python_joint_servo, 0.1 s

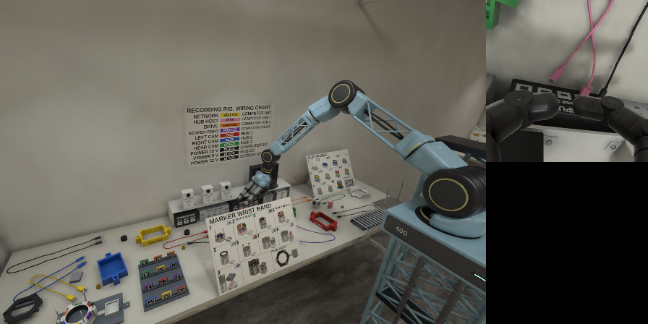R joints 94 62 23 86 -24 27 -79, 250 -770 917, 18 -12 -98, 95 27 14, 12, tips 0 -20 157, 30 122 159, 0 16 159, -30 118 163. Torso joints 690. Base. Camera 896 220 1636, -44 -81 -39, -88 46 5
arm.servo_j([1.645, 1.091, 0.399, 1.498, -0.411, 0.477, -1.383])
arm.gripper.move(0.012)
arm.move_thumb(0.000, -0.020, 0.157)
arm.move_index(0.030, 0.122, 0.159)
arm.move_middle(0.000, 0.016, 0.159)
arm.move_ring(-0.030, 0.118, 0.163)
torso.move(0.690)
base.move(0.000, 0.000, 0.000)

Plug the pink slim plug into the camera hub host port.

arm.servo_j([1.615, 1.110, 0.367, 1.479, -0.394, 0.458, -1.326])
arm.gripper.move(0.014)
arm.move_thumb(0.000, -0.020, 0.158)
arm.move_index(0.030, 0.125, 0.157)
arm.move_middle(0.000, 0.018, 0.160)
arm.move_ring(-0.030, 0.126, 0.154)
